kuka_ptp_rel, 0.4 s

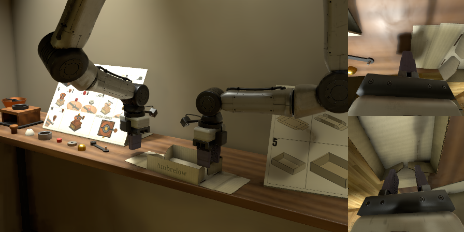R joints -8 9 -55 97 -2 -85 14, 186 -4 54, 1 0 -100, 66 -75 0, 41. L joints 22 28 -62 79 36 -69 -11, 403 187 37, 0 -1 -100, -84 -55 0, 0. Torso joints 602. Base. Camera -807 314 440, 95 -20 -24, -20 -98 2

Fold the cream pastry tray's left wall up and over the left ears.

R: GRIP(41.7)
L: PTP_REL {A1 -0.72, A2 -0.61, A3 1.86, A4 -0.86, A5 -0.48, A6 -0.24, A7 5.18}
